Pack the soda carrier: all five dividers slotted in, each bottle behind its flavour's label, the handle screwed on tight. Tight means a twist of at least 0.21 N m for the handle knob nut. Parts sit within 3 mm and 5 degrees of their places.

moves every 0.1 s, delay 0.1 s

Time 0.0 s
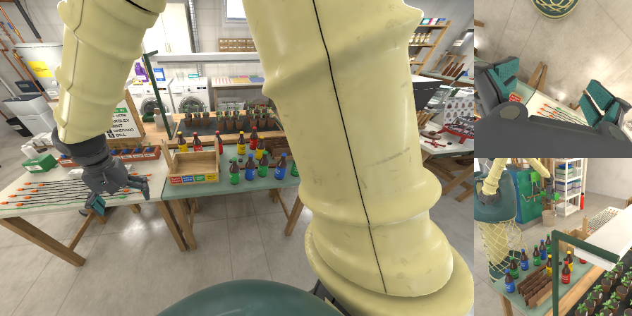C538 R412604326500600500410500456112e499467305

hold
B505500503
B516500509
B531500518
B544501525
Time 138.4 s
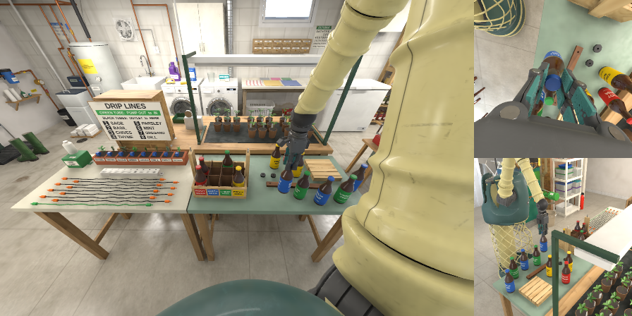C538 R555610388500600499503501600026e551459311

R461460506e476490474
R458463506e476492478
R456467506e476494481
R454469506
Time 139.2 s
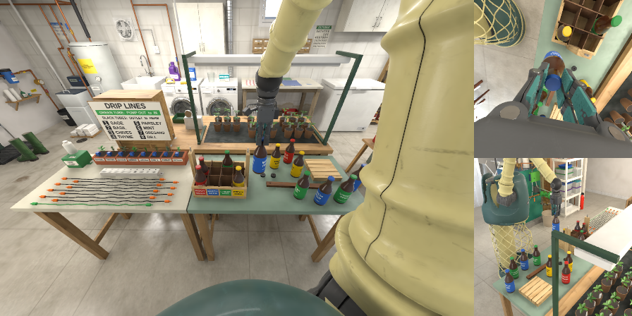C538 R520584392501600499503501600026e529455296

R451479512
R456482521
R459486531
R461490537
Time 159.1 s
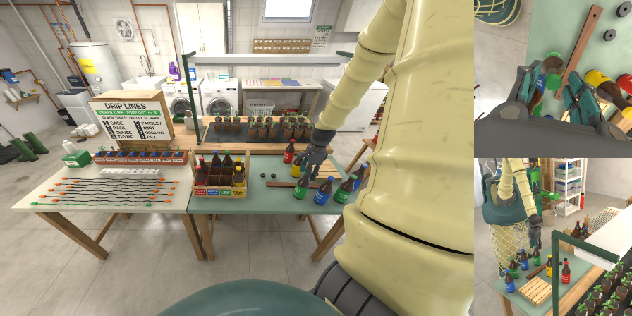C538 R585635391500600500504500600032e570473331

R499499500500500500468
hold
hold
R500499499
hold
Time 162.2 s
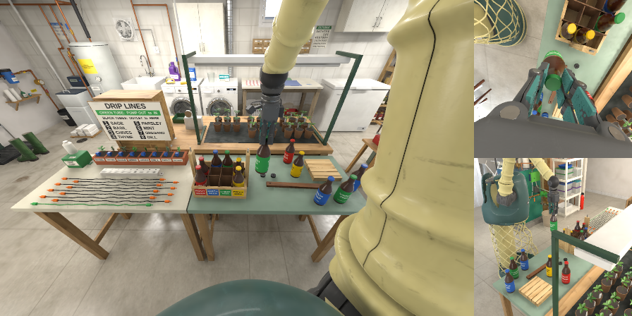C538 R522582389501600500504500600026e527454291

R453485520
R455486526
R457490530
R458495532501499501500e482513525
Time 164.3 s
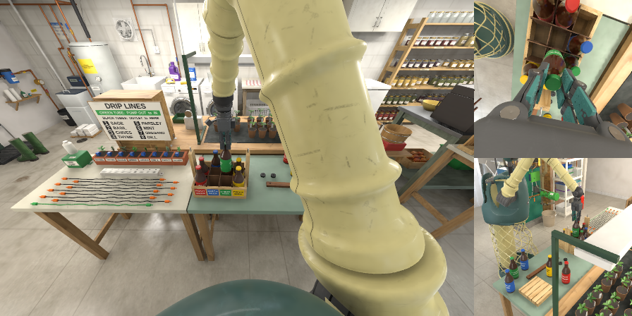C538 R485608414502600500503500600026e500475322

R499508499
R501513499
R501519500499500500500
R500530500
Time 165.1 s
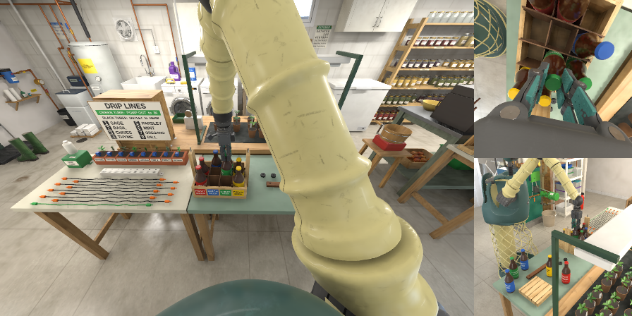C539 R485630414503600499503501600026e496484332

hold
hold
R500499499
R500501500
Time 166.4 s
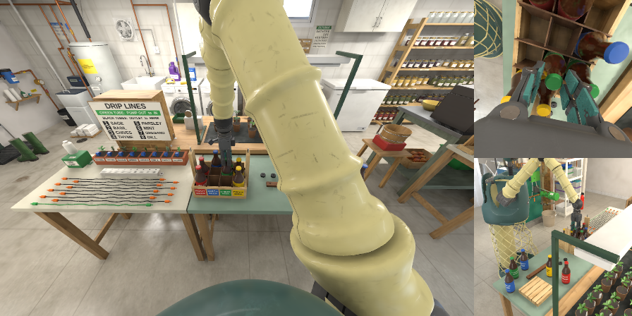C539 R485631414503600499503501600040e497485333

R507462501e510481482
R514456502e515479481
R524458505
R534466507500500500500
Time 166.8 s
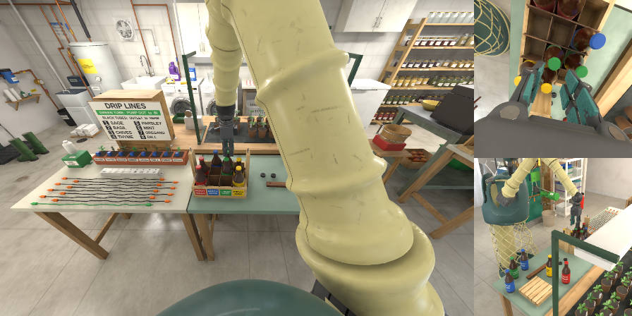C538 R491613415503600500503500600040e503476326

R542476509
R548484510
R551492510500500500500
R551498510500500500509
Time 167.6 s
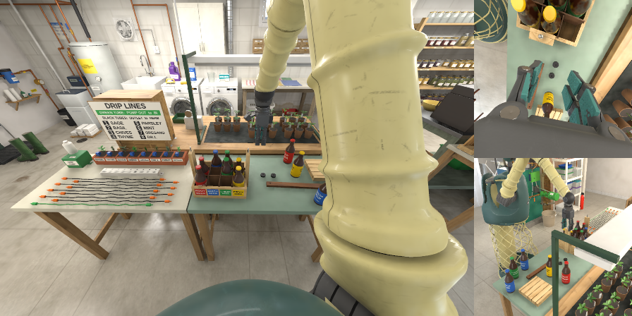C538 R533607424501600500503500600049e531472331

R551502508
R550501507
R551501507500500500500
R552501507
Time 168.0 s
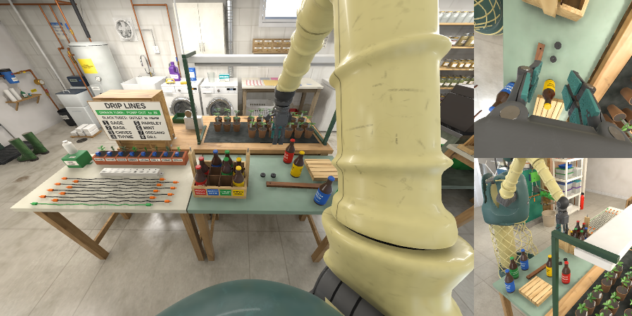C538 R556607427501600499503501600049e545473335

R553502507
R552504506501501500500
R550510506e535509508
R547516505
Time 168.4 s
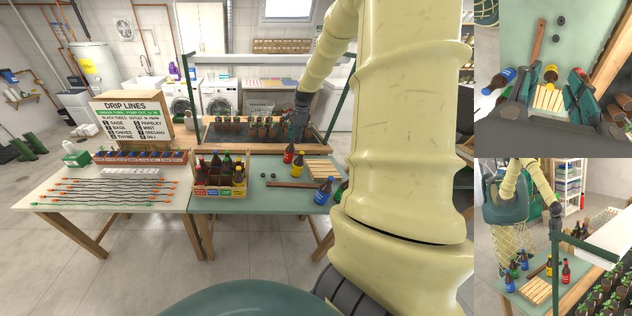C538 R581611431500600500504500600049e560477338

R538527505500500500500
R528534504
R514531502
R504521500
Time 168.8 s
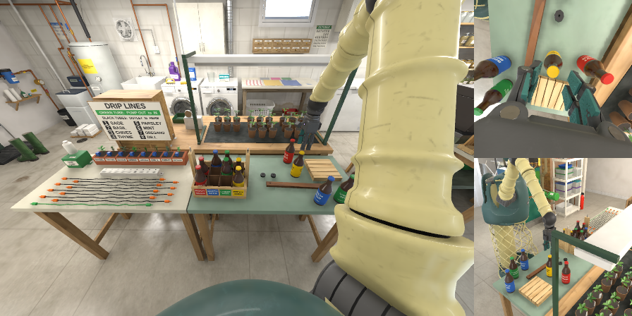C539 R591624432500600499503501600049e568484345

R499511499
R498505499
hold
hold
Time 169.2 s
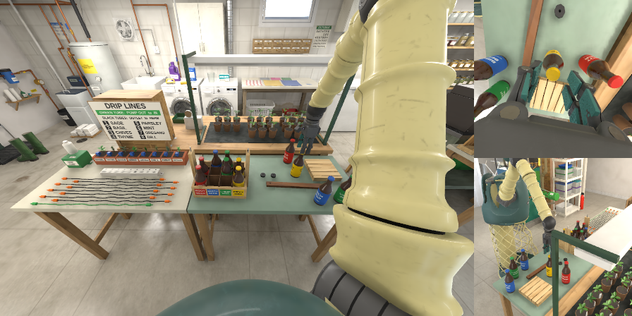C538 R591626432500600500503500600049e569486347

hold
hold
R500508499
R500517500
R500520500
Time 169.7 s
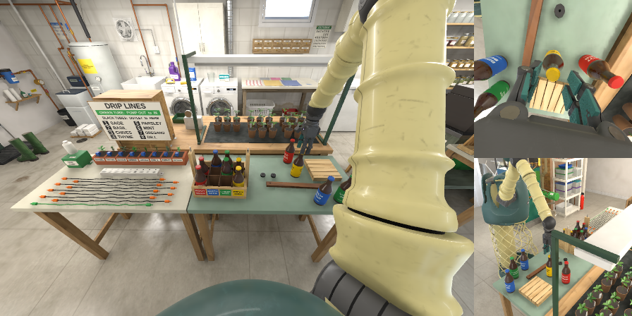C538 R591630432500600500503500600049e569488349

R500517500
R499509499
hold
R499499499
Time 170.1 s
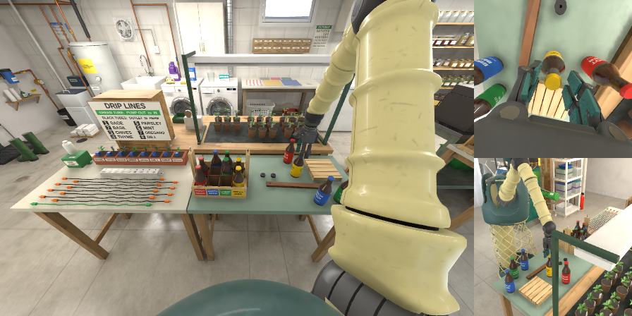C538 R591635432500600500503500600049e569490351

R500500499500500500460
R500500500500500500460
R500499500500500500460
R499499499500500500464
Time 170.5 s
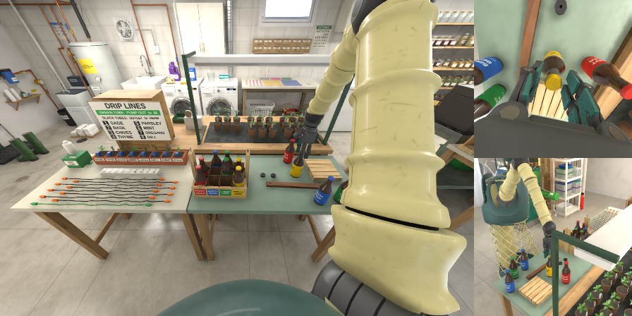C538 R591635432500600500503500600027e569490351

hold
hold
hold
hold
R499488500
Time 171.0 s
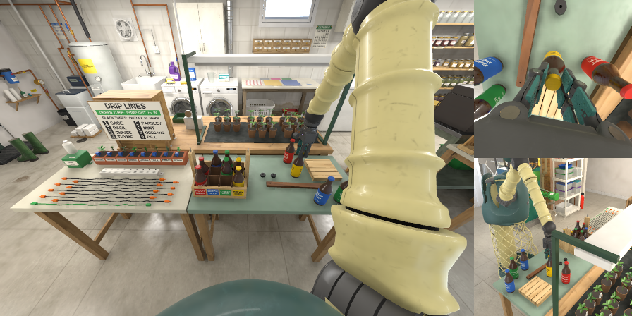C538 R591635432500600500503500600026e569490351

R498476500e500488488
R490462504
R481455507
R469459512
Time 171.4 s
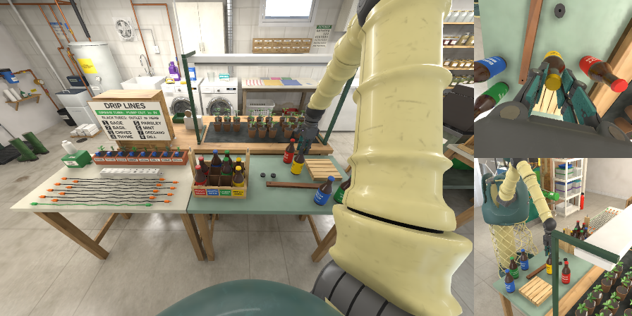C539 R588624433500600499503501600027e565484346

R460469516
R455479519
R454486520
R453490520e475504507
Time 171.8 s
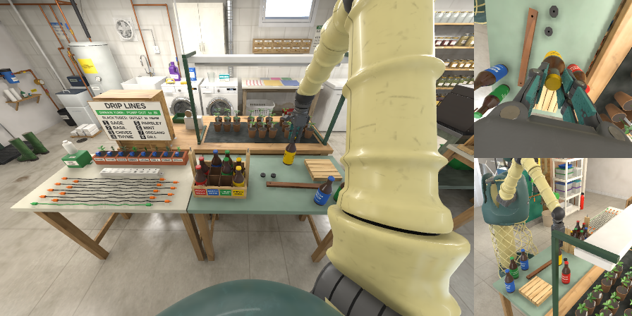C539 R569612441500600499503501600026e553483346

R452492519
R451493517
R450494514
R450493509
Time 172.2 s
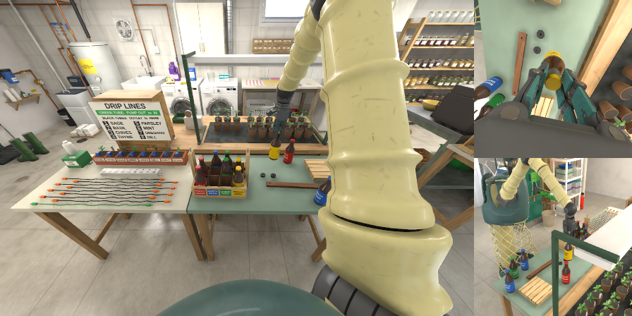C539 R551610448501600499504501600026e541486349

R448492504
R448491497
R449491488
R453491480e477490483
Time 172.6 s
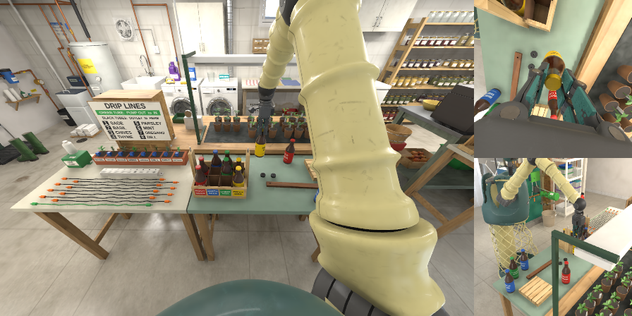C539 R526608448501600500504500600026e527485346

R456490473
R461491468
R463491467
R469494471
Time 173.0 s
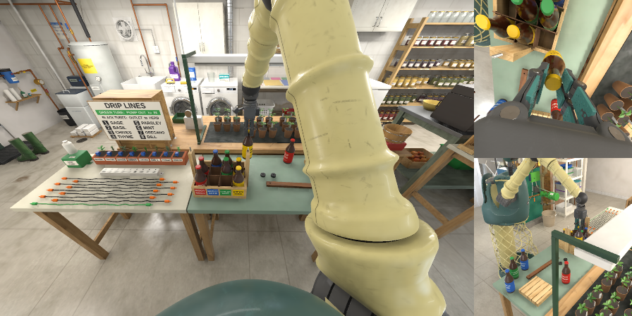C538 R509605436500600500503500600026e517479336

R476497479
R487502488
R496506496
R500506500
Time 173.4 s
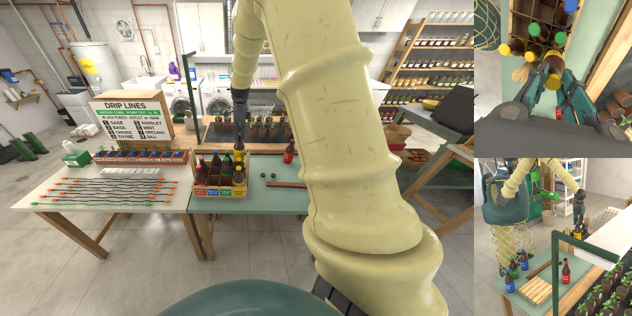C538 R502605430500600500504500600026e513477333

R500503500
hold
R500498499
hold
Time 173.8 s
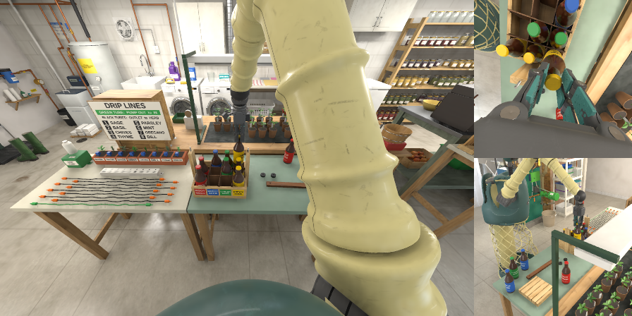C538 R502607430500600500503500600026e513478333

hold
hold
R500499500501499499500
R500500500
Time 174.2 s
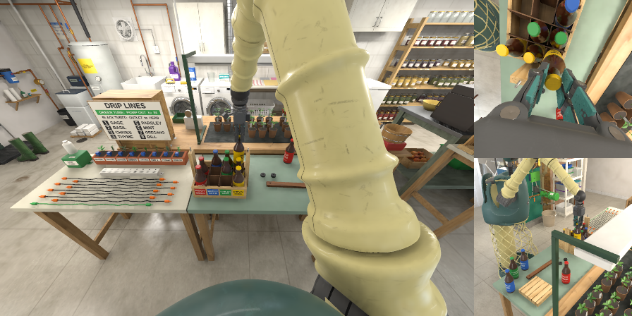C539 R502607430500600500503500600026e512478333

R500504499500500499500
R500508499
R500514500
R499519500
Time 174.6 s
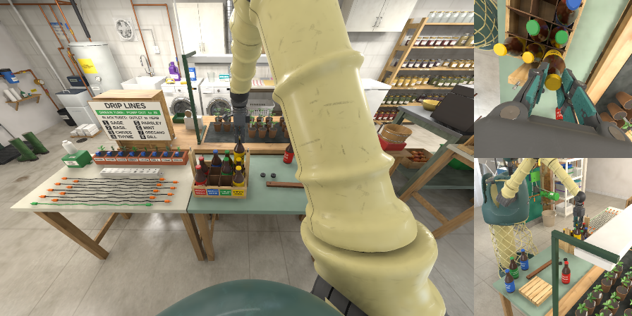C538 R502611430502600500503500600026e511480335

R499529499
R499538499e498517520
R500536499e499516519
R501526499e499513514
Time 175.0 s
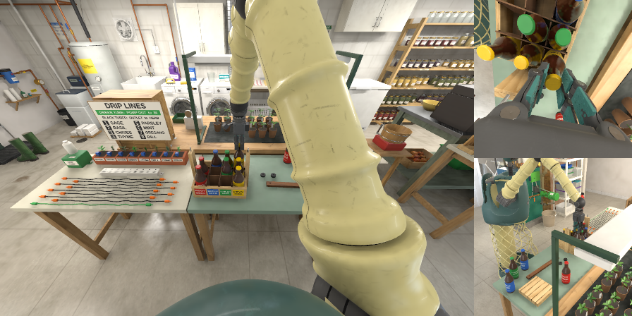C539 R502627430502600500503500600026e510487342

R501512498e500507507
Re501502502
hold
hold
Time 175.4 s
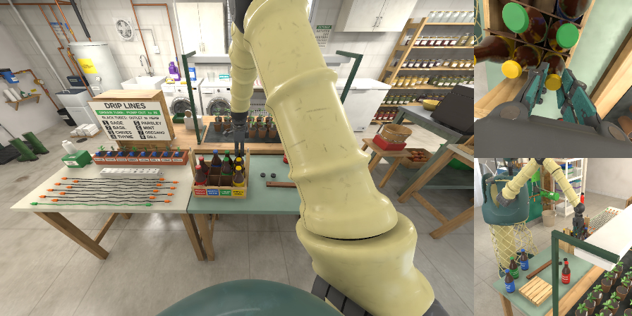C538 R502631430502600500503500600026e510488345

R500499500
R500501500
R500501499
R500502499500500500515
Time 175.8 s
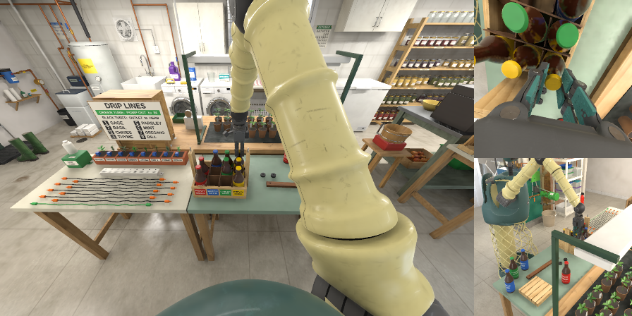C538 R502632430502600500503500600026e510489345

R500501499500500500514
hold
hold
hold
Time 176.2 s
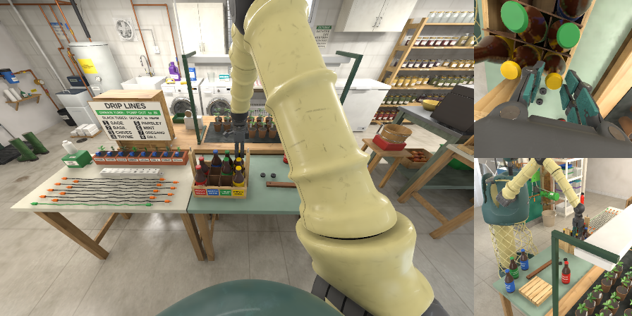C538 R502632430502600500503500600041e510489345

hold
R500500500
hold
R500501500
hold
R500500500
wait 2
R500488500
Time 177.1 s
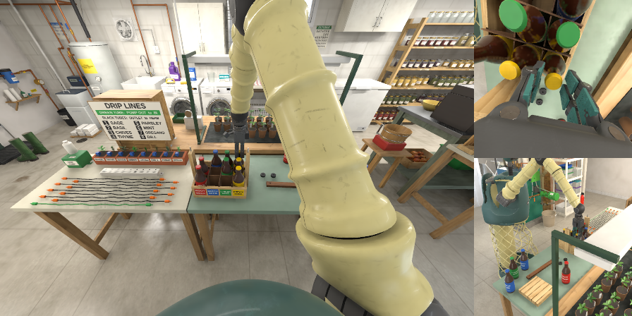C538 R502632430502600500503500600041e510489346

R502475501
R510464504
R521462508
R534473514
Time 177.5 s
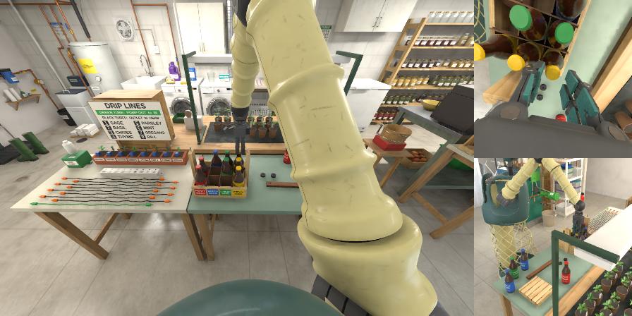C538 R506621432502600500503499600041e514483341

R543489518
R548501521e533505516
R548506520500500500509
R548507520
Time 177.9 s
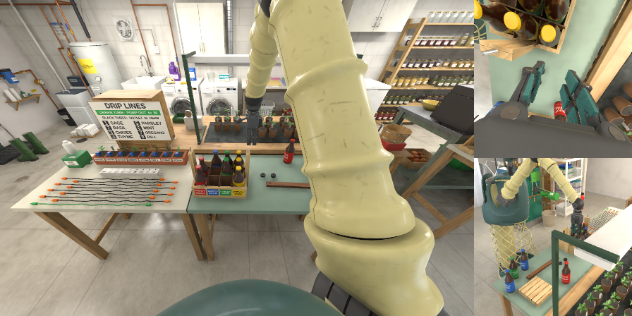C538 R524617439501600500503500600041e527485346

R548505519
R548504519
R549503519500500500500
R549502519
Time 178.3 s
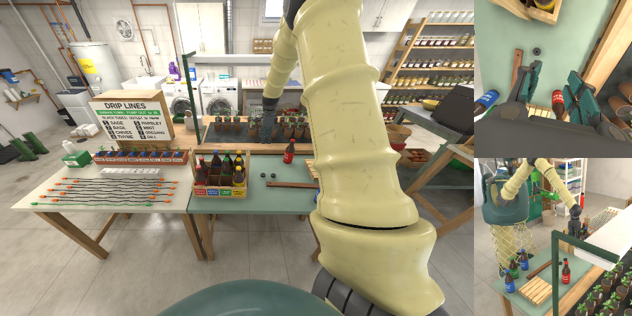C538 R545619448501600500503500600050e540490353

R549502520e533513513
R549502520
R549502520
R548502519
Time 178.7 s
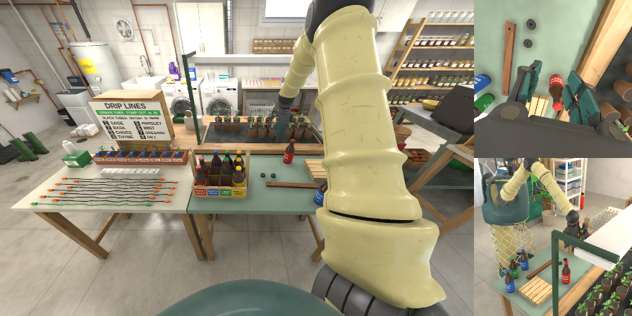C538 R567621457501600499503501600050e553497359

R546503518501501500500
R538505514
R527506510
R513508505
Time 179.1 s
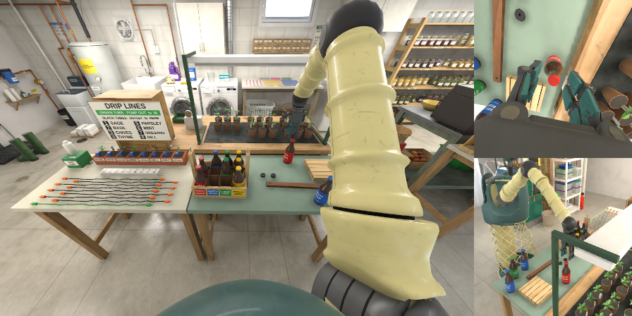C539 R585623464500600500504500600050e563504363

R504510501
R499508499
R499505499
hold
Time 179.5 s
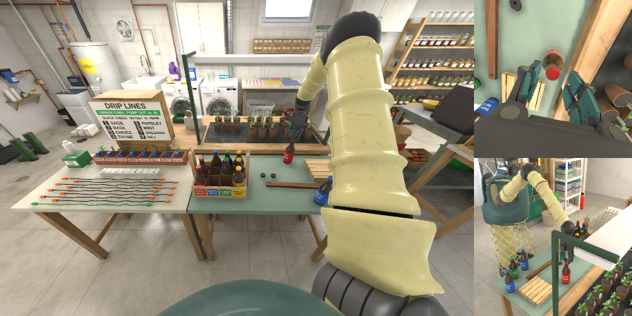C538 R587627465501600500504500600050e564506365

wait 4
R499499499
hold
R499498499
hold
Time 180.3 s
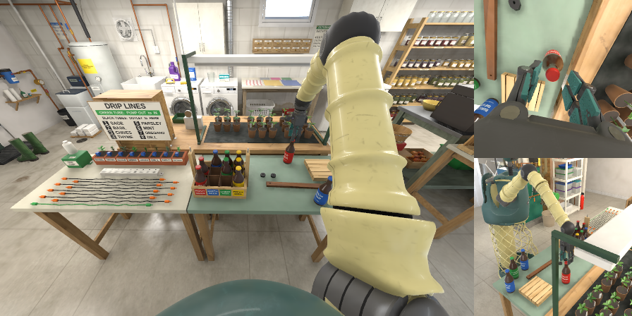C538 R587627465501600500504500600050e564506365

hold
hold
R500508499
R500516499500499500500
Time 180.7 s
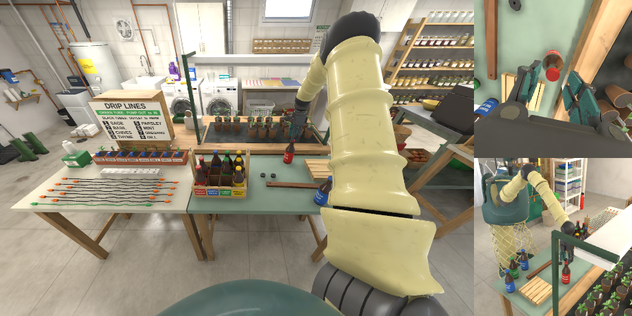C538 R587628465501600500504500600050e564506365

R500520499
R500517500
R499509500
hold
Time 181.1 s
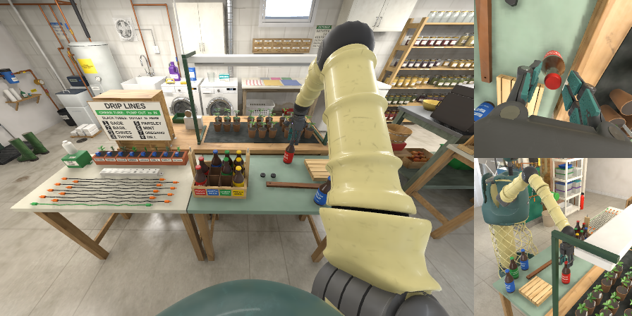C539 R587635465501600500503500600050e564510367

hold
R500499499500500500460
R500500499500500500460
R500500499500500500460
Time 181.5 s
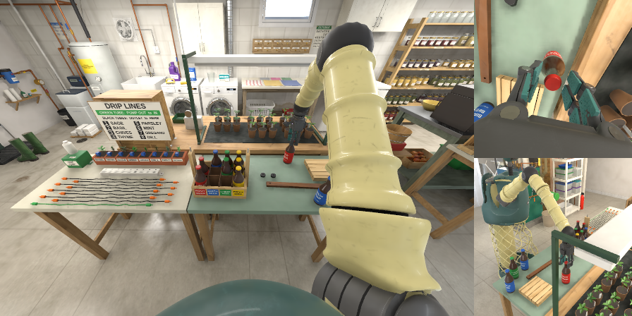C538 R587635465501600500503500600031e564510367

R499499499500500500469
hold
hold
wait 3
R499486500
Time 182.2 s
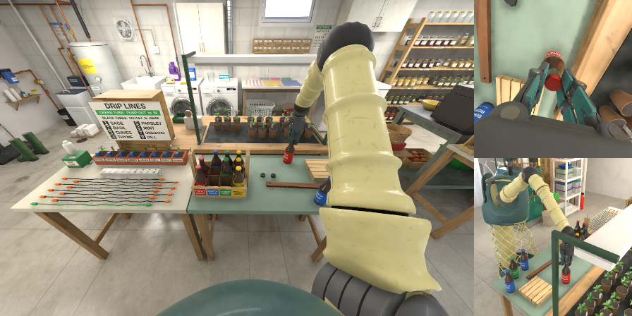C538 R587635465500600500503500600026e564510367

R497472500e501487491
R489457500
R480449498
R469449499
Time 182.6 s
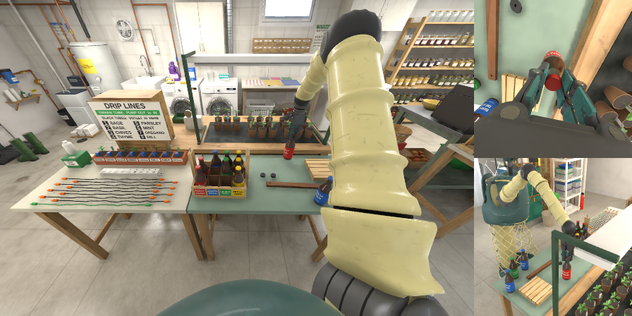C539 R583620465500600500503500600026e561502362

R461456500
R455463500
R452468501
R451473501
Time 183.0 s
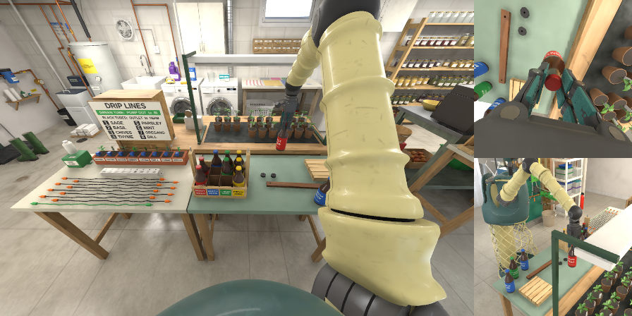C539 R565604465501600500503500600026e550494357

R449475501
R447477500e474493493
R447480500
R447481500
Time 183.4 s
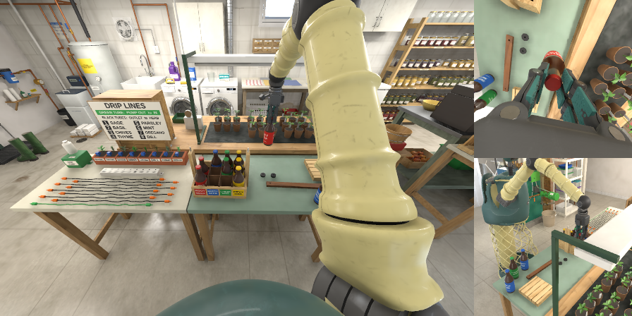C538 R540595466501600500503500600026e538491354

R448482499
R447482496
R447482493
R446482490
